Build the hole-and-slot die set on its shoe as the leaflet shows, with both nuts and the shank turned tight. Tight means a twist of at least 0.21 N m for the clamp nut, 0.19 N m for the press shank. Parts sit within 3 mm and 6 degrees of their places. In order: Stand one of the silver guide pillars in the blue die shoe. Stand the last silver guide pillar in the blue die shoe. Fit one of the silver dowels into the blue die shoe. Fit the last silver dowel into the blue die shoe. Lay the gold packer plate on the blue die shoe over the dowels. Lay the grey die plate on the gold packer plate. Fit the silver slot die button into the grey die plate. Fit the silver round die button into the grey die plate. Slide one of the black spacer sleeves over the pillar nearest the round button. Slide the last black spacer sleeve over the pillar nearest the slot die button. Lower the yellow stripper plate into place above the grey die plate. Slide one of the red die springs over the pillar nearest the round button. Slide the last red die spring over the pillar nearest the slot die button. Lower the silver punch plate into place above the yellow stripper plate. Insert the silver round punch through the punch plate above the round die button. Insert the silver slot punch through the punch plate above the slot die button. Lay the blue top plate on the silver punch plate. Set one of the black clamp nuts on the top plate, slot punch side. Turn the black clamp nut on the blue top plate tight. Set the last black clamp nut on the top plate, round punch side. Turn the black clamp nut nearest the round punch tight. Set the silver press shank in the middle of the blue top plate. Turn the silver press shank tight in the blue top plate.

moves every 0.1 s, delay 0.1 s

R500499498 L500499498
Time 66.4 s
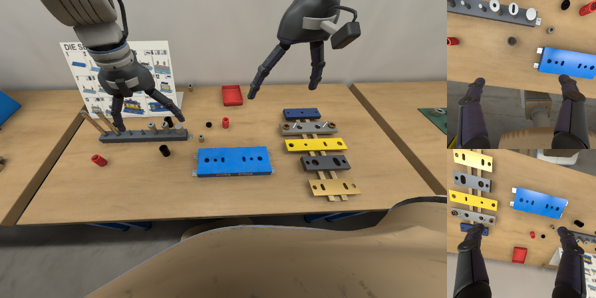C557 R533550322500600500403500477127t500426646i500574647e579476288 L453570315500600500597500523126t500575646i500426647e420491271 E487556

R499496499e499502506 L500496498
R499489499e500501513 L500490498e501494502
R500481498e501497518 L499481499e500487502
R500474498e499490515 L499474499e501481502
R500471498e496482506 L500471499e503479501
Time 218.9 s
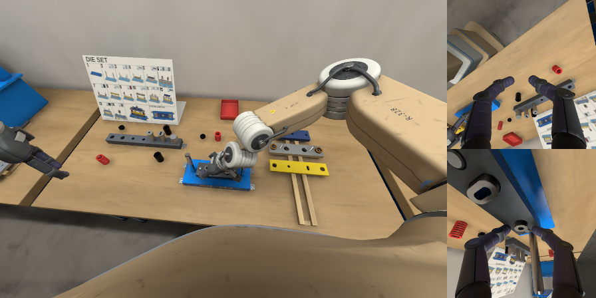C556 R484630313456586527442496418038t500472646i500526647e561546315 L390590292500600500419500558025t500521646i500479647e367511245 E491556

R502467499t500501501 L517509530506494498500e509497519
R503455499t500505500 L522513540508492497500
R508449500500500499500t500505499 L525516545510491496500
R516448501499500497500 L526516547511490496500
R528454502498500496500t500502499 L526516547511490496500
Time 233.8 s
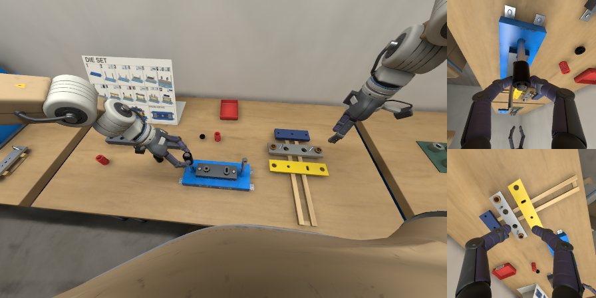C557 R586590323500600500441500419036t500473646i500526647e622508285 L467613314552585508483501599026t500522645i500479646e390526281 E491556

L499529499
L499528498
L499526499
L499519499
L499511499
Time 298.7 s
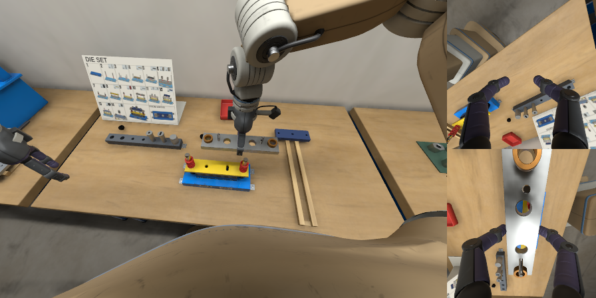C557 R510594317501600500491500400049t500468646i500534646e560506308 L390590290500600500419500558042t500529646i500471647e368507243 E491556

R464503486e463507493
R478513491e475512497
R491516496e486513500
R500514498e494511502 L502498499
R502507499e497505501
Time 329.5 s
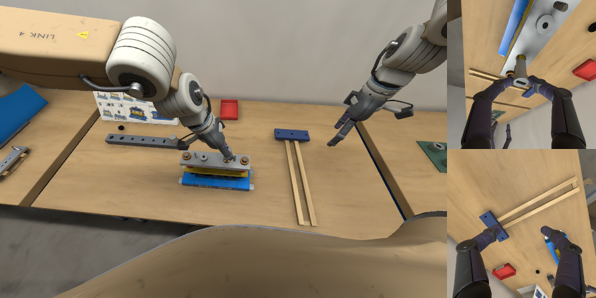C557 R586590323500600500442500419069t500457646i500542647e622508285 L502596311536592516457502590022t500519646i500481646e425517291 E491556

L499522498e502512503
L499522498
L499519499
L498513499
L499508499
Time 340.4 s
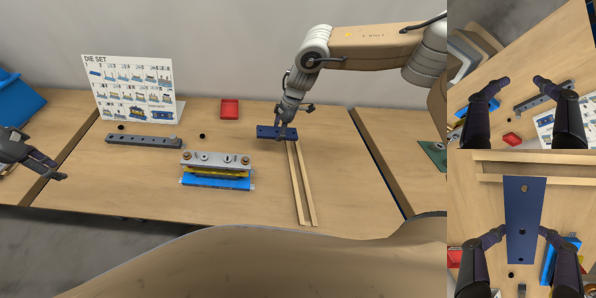C557 R551615345500600501491501400049t500468645i500534646e590526312 L389590291500600500419500559040t500528646i500472647e367509243 E491556

R457474473e471479502
R456472473e470477500
R458473474e469477498
R456473474e466476496
R458474475e465480495
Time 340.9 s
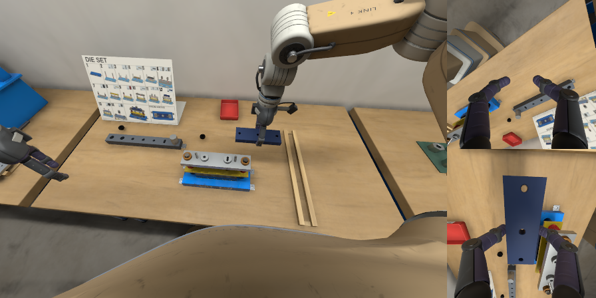C557 R528603332500600501491501400049t500468645i500534646e576515312 L389590291500600500419500559040t500528646i500472647e367508243 E491556

R458473474e465484494
R457473474e464484491
R457473474e463480487
R458476474e462482485
R459481475e463488485
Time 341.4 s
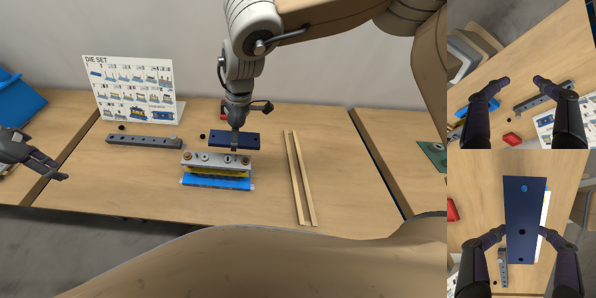C557 R506592319500600500491500400049t500468645i500534646e558505308 L389590291500600500419500559040t500528646i500472647e367509243 E491556

R469499480e470502492
R479514486e478512498
R491519493500500501500e487514502
R498512498e495509502
R502504499e497504501
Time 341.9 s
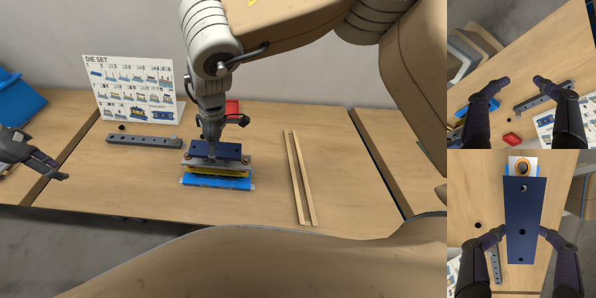C557 R493596312500600500491500400049t500468645i500534646e545507305 L390590291500600500419500559040t500528646i500472647e368508244 E491556

R502499498e499501500
Re499500500
hold
hold
hold
hold
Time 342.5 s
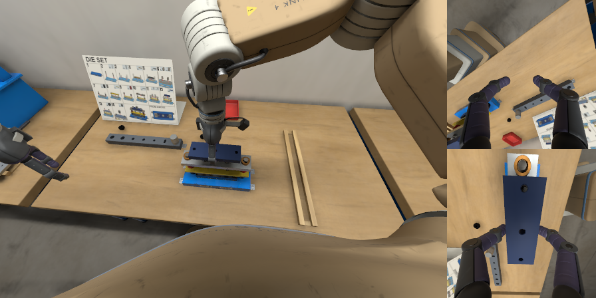C557 R493598312500600500491500400049t500468645i500534646e544508305 L390590291500600500419500559040t500528646i500472647e368508244 E491556

R503495500 L502498499
hold
R503495500 L503498499
hold
hold
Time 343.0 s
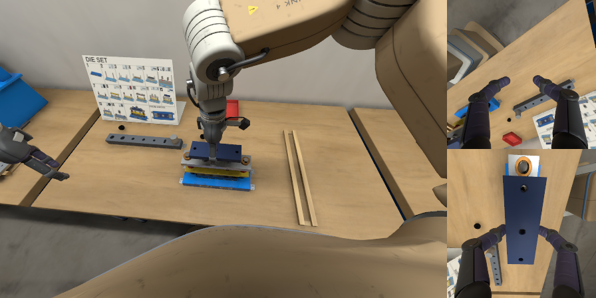C557 R494598312500600500491500400049t500468645i500534646e545508305 L390590291500600500419500559040t500528646i500472647e368508244 E491556

R501496499
hold
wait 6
R501498500500500499500
R501501500500500498500
R501502499
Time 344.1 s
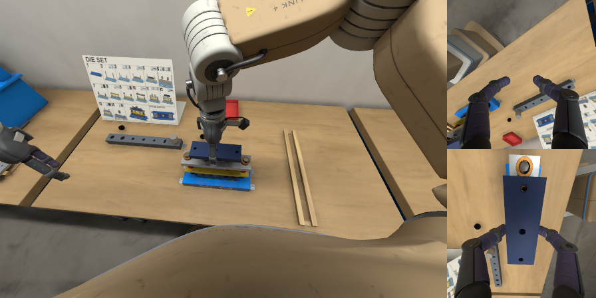C557 R494599312501600500491500400049t500468645i500534646e544508305 L390590291500600500419500559040t500528646i500472647e368508244 E491556

R501502499
R502501499
R502500499
hold
hold
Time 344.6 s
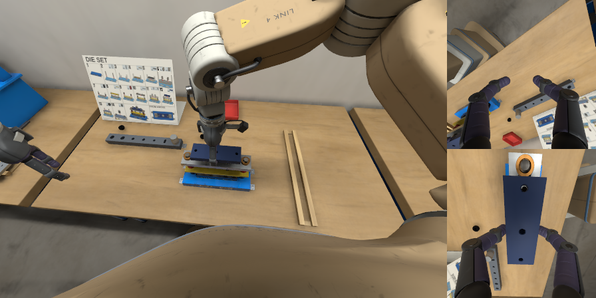C557 R494602312502600500491500400049t500468645i500534646e543510306 L390590291500600500419500559040t500528646i500472647e368508244 E491556

hold
hold
R501500499
R501505499
R502509499
R502509498
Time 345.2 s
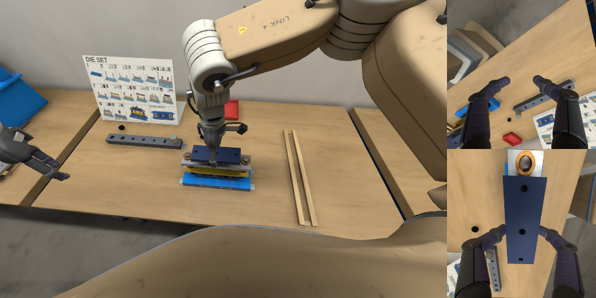C557 R494604313502600500491500400049t500468645i500534646e543512306 L390590291500600500419500559040t500528646i500472647e368508244 E491556

R501507498
R501503499
L501498498
R502497499
hold
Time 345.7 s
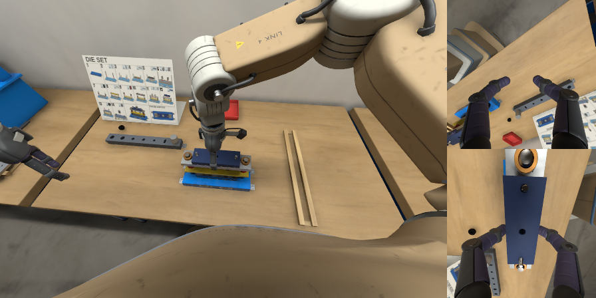C557 R494608312502600500491500400049t500468645i500534646e542515307 L390590291500600500419500559040t500528646i500472647e368508244 E491556

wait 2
R501498499t500518495i500473492
Rt500499500i500499500
Rt500498500i500502500
Rt500496500i500504500
Rt500492500i500508500
Rt500491500
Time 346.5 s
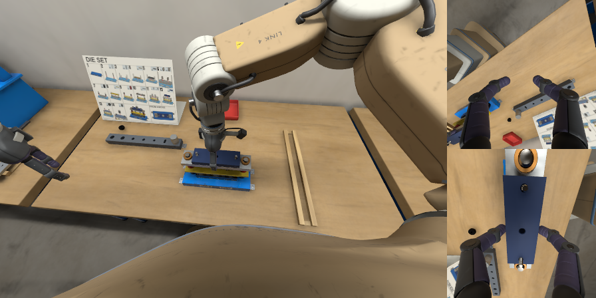C556 R494608313501600500491500400057t500464646i500537646e542515307 L390590291500600500419500559040t500528646i500472647e368508244 E491556

Rt500495500i500504500
hold
Ri500499500
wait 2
R502494499
R502487499
R501480499
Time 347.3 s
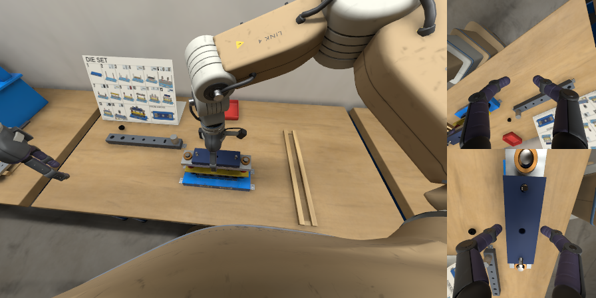C556 R494608313502600500491500400068t500457646i500542647e542515307 L390590291500600500419500559040t500528646i500472647e368508244 E491556

R501477498e500484494
R501480498
R502487499
R501493499499500500500
hold
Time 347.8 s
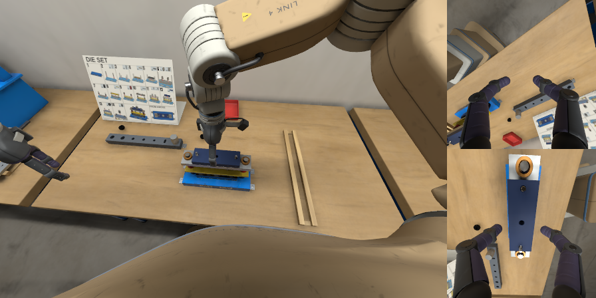C556 R494599313501600500491500400068t500457646i500542647e543508305 L390590291500600500419500559040t500528646i500472647e368508244 E491556

hold
R502499499
B500500499
B500505492
B500515479
B501527463
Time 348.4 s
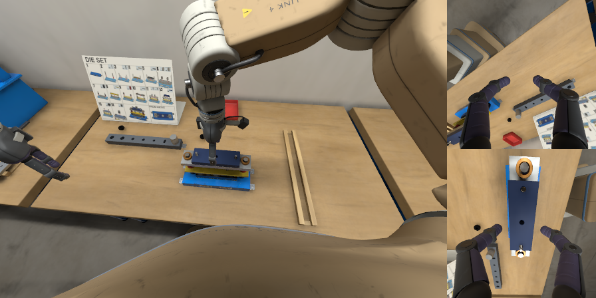C556 R494598313501600499491500400068t500457646i500542647e543508305 L390590291500600500419500559040t500528646i500472647e367508244 E491556

B502537450
B502544439
B503551430
B503553427
B504554425
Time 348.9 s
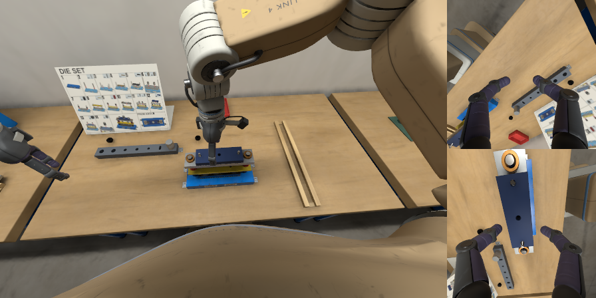C556 R493598313502600499491500400068t500457646i500542647e543508305 L390590291500600500419500558040t500528646i500472647e368508244 E491556

B503552427
B503548433
B502541444
B501533455
B501521471
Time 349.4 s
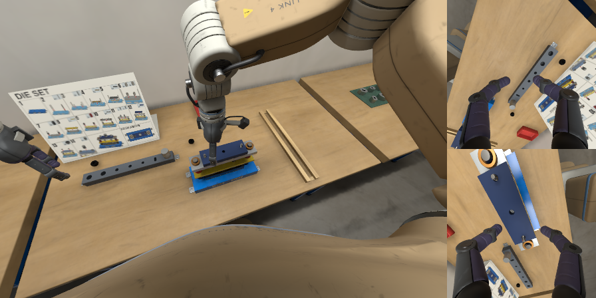C556 R494599313502600499491500400068t500457646i500542647e544508305 L390590291500600500419500559040t500528646i500472647e368508245 E491556

B500510486
hold
hold
hold
hold
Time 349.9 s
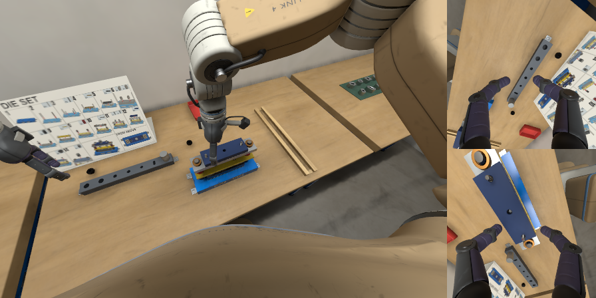C556 R494598313501600499491500400068t500457646i500542647e544508305 L390590291500600500419500559040t500528646i500472647e368508244 E491556

hold
hold
hold
R503490499 L497504503500496500500t500501500i500499500
R507482499500501500500 L490512507500490500500
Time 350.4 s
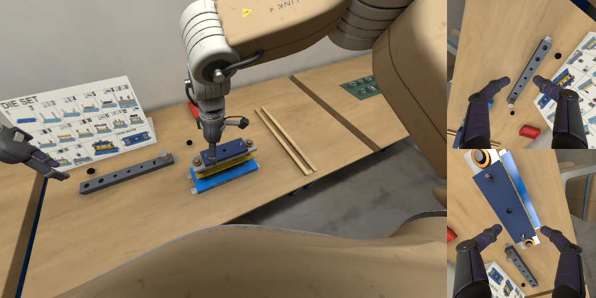C556 R494598313502600499491500400068t500457646i500542647e543508305 L390590291500600500419500559040t500528646i500472647e368508244 E491556

R523479501500504500500 L482524514500482500500
R541483504500507500500 L476532520500476500500
R554489506500508500500 L472538524500472501500
R558494505500509500500 L471538524501471501500
R560497505500510500500e554496502 L469539524502471501500e504528522
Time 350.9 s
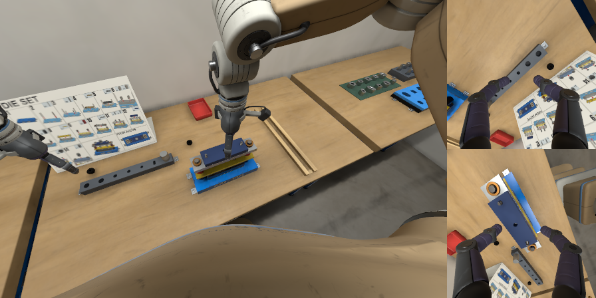C556 R508591314501600500483500401068t500457646i500542647e558503307 L380604299501600499404501529042t500529646i500471647e368515251 E491556

R558498504500510500500e550491494 L469538523502471501500e506533523
R558498504500509500500e549492490 L470539523501471501500e511534527
R558498505499509500500e549498489 L471538523501472501500e517535530
R559498506499509500500 L475536521501476502500e521537530
R558498505500509499500 L482533516501481502500
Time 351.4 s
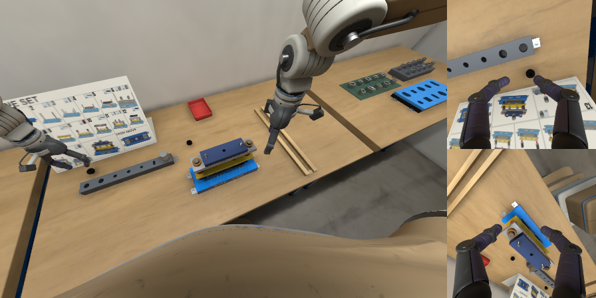C556 R538590318500600500466500406068t500457646i500542647e587500304 L363625312501600499402501478042t500529646i500471647e373531264 E491556

R558498504500510499500 L490525508501489501500
R554498504500509499500 L496516503502495501500
R534499502500506500500 L500507500
R514499500
R502498499500500499500
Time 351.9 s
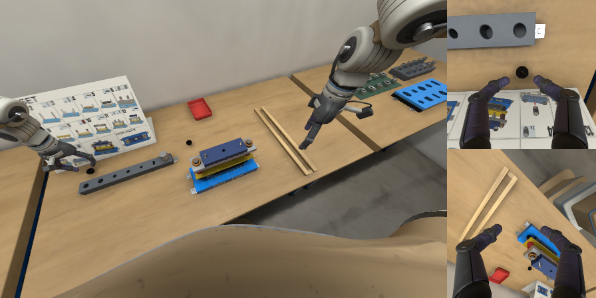C557 R563590320499600500453500412068t500457646i500542647e609504295 L357636316500600500408500460042t500529646i500471647e378542271 E491556

hold
hold
hold
R500499499 L501498498
R499499499
hold
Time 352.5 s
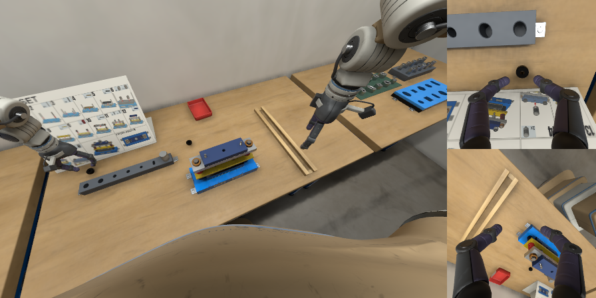C557 R564589320500600500453500412068t500457646i500542647e609504295 L357637316500600500408500460042t500529646i500471647e378542271 E491556

L501498498
hold
L501498498
R513499500500502500500
R535499503500506500500
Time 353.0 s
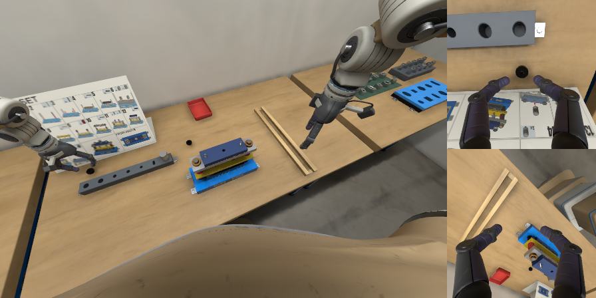C557 R564589320500600500453500412068t500457646i500542647e609504295 L357637316500600500408500460042t500529646i500471647e378542271 E491556

R540499503500507500500e525506483
R524499500 L502497498500500500500
hold
hold
hold
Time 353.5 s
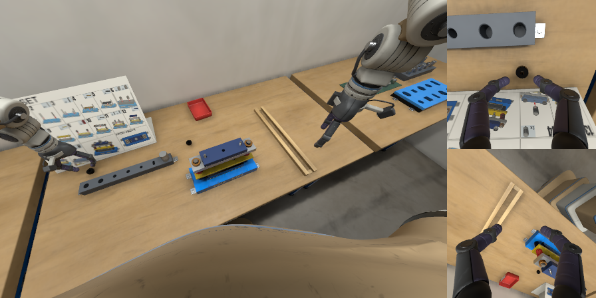C556 R575589322500600500447500415068t500457646i500542647e616506290 L357637316500600500408500460042t500529646i500471647e378542271 E491556

hold
R518498501501503500500
R533498503501505501500e516505486
R528499502500505501500e513503488
R512499500500502500500
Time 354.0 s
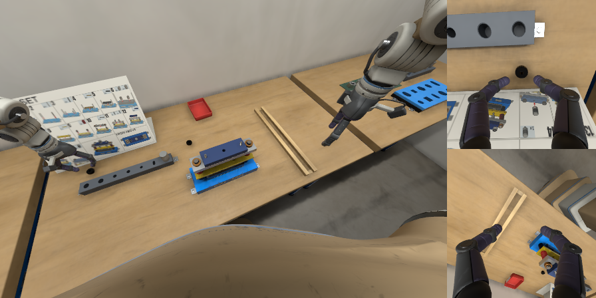C557 R583589323499600500443500418068t500457646i500542647e620507287 L357637316500600500408500460042t500529646i500471647e378542271 E491556

R501499499
hold
hold
hold
R505500499 L501503497
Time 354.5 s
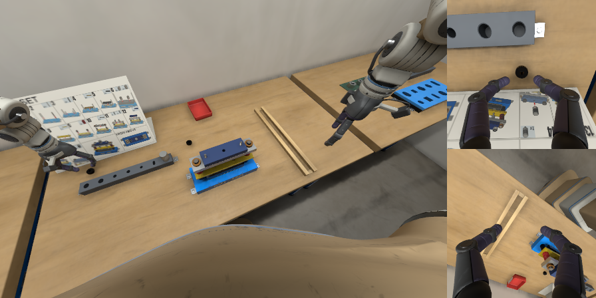C557 R584589323500600500442500418068t500457646i500542647e621507286 L357637316500600500408500460042t500529646i500471647e378542271 E491556

R508502500500501500500 L501509497
R507502500 L500513497
L500515497
L500513497
L501509498
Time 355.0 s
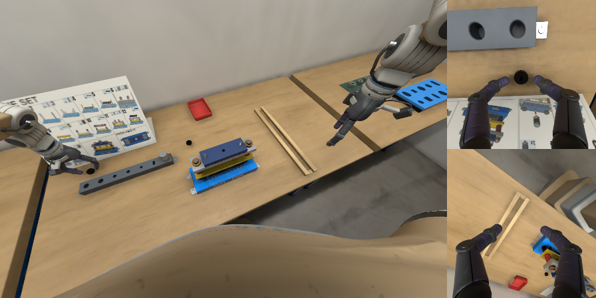C557 R586590323500600500441500419068t500457646i500542647e622508285 L357643315500600500408500460042t500529646i500471647e380546272 E491556

L501503498
hold
hold
hold
Lt500496500i500505500
hold
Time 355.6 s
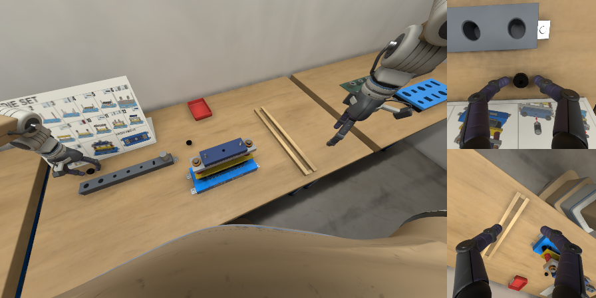C557 R586590323500600500441500419068t500457646i500542647e622508285 L357645315500600500408500460041t500529646i500471647e380548272 E491556

Lt500496500i500505500
Lt500496500i500505500
Lt500496500i500505500
Lt500496500i500505500
Lt500496500i500505500
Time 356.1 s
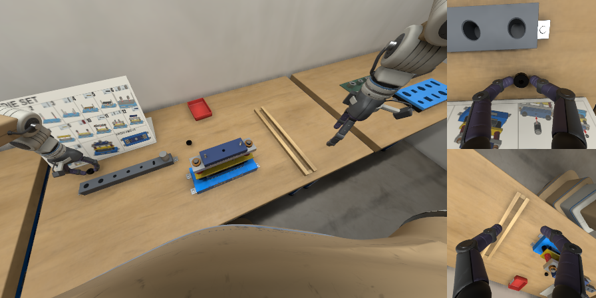C557 R586590323500600500441500419068t500457646i500542647e622508285 L357645315500600500408500460027t500522646i500479647e380548272 E491556

Lt500496500i500502500
Lt500497499i500506498
Lt500491497i500515494
Lt500486494i500524490
Lt500485494i500524490
Lt500484494i500524490
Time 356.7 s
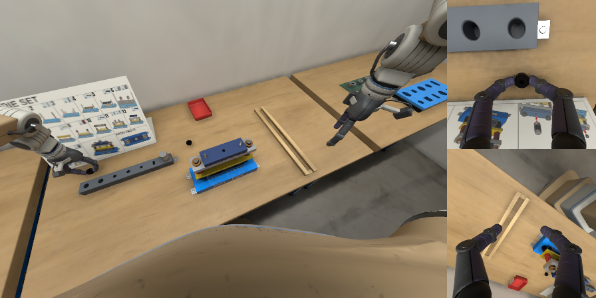C557 R586590323500600500441500419068t500457646i500542647e622508285 L357645315500600500408500460021t500520646i500482646e380548272 E491556

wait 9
L501494499
L501487499
L508477498500499500500
L520468498500497500500
L533466499500495500500
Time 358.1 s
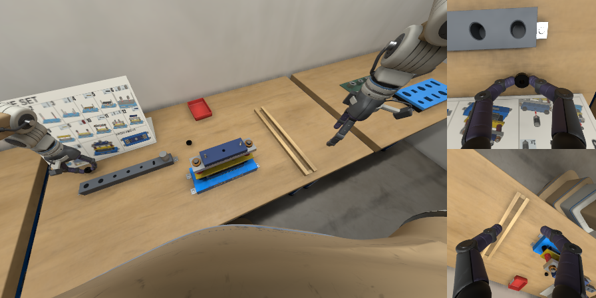C557 R586590323500600500441500419068t500457646i500542647e622508285 L358640316500600500408500460021t500520646i500482646e378544270 E491556

L544470500500493499500
L550473501499492499500
R500499499 L551475501499492499500e505485507
L552475501499492499500e510482510
L552475501499492499500e512481513
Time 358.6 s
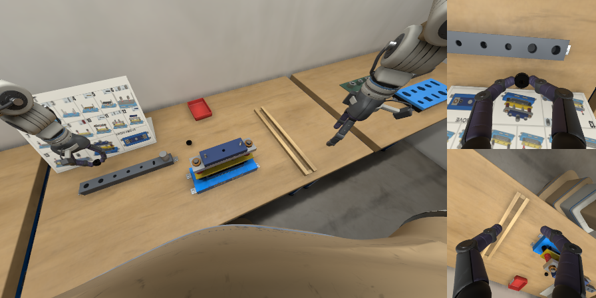C557 R586590323500600500441500419068t500457646i500542647e622508285 L379626317500600501414500449021t500520646i500482646e374535267 E491556

L551476501499492500500e517480516
L552475501500491500500e522476518
L551476500500491499500e523479517
L551475500500492499500e526478517
L551475501499492499500e529480518
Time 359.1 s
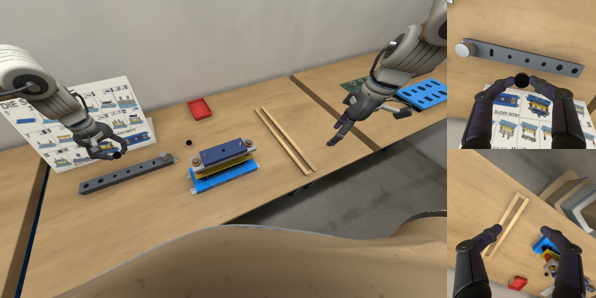C557 R586590323500600500441500419068t500457646i500542647e622508285 L405613318499600501423500437021t500520646i500482646e382523274 E491556

L551475501499492499500e531478516
L550476501500492499500e533481515
L550476501500492499500e536482514
L550476501500491499500e538481512
L549476501500492500500e539483510
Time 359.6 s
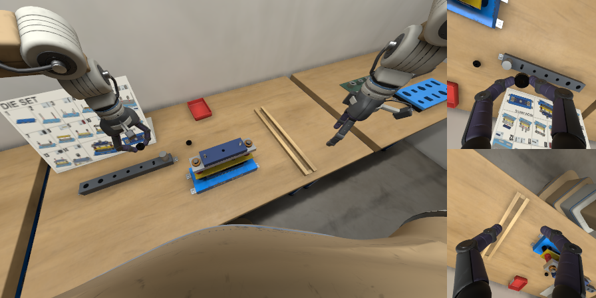C557 R586590323500600500441500419068t500457646i500542647e622508285 L432601319500600500433500426021t500520646i500482646e398512281 E491556

L549476500500492500500e542484508
L550475500500492499500e545483505
L546479501500492499500e542487503
L541485501500493499500
L529494500500495499500
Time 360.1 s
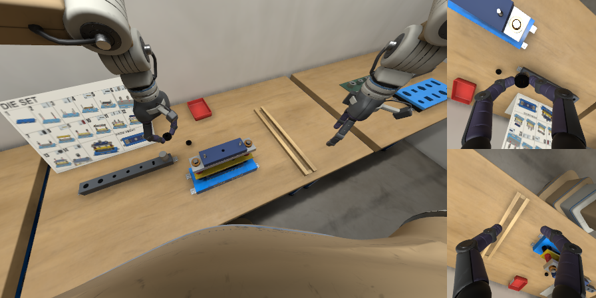C557 R586590323500600500441500419068t500457646i500542647e621508285 L458589321500600500444500417021t500520646i500482646e419503285 E491556

L515504499
L503508499
hold
L499500498
hold
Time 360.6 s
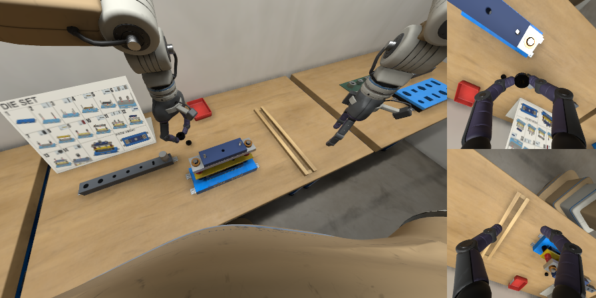C557 R586590323500600500441500419068t500457646i500542647e621508285 L466590321500600500448500414021t500520646i500482646e426505286 E491556

hold
hold
hold
L497499499
L496499499t500483493i500522491
hold
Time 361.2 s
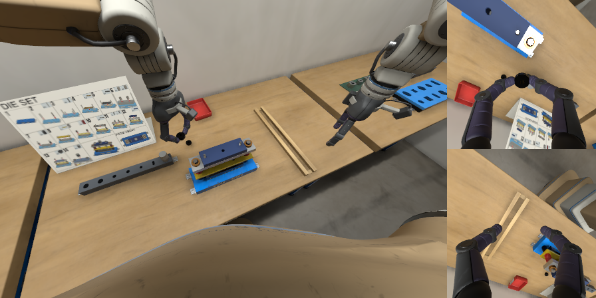C557 R586590323500600500441500419068t500457646i500542647e621508285 L466590321500600500448500414021t500520646i500482646e425505286 E491556

hold
L499499498
hold
B500499496
B499496484
B499492467
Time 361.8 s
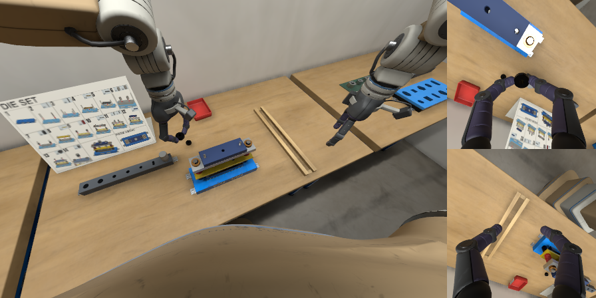C557 R586590323500600500441500419068t500457646i500542647e621508285 L465591321500600500448500414021t500519645i500482646e425505286 E491556

B498489451
B497486440
B496484432
B496483430
R499498498 B497484434
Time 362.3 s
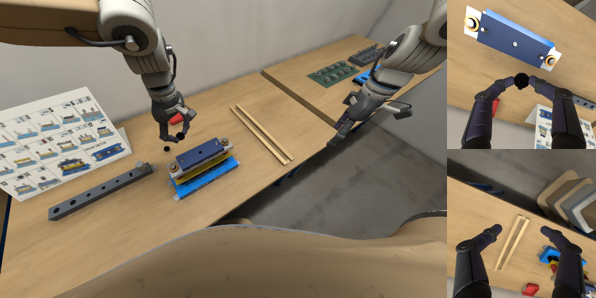C557 R586590323500600500441500419068t500457646i500542647e622508285 L466591321500600500448500414021t500519645i500482646e425505286 E491556

B498486441
B498490456
B498494473
hold
hold
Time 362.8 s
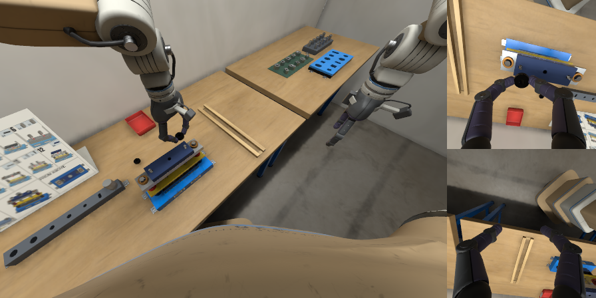C557 R585590323499600500441500419068t500457646i500542647e620508285 L465591321500600500448500414021t500519645i500482646e424505286 E491556

hold
hold
hold
hold
hold
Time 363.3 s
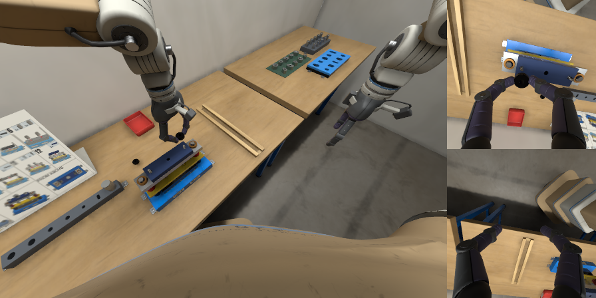C557 R586590323500600500441500419068t500457646i500542647e621508285 L465591321500600500448500414021t500519645i500482646e425505286 E491556

hold
L499507498
L499515498
L499517498
L499513498
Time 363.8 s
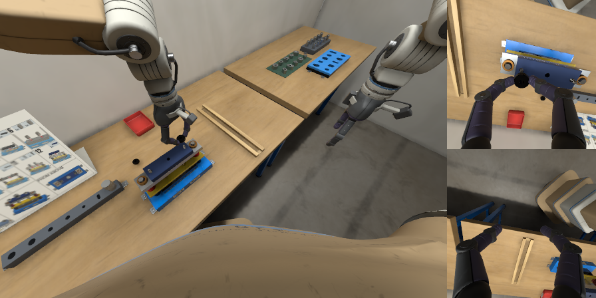C557 R586590323500600500441500419068t500457646i500542647e621508285 L465595321500600500448500414021t500519645i500482646e425507287 E491556

L499507498
L499502498
hold
hold
L499499499
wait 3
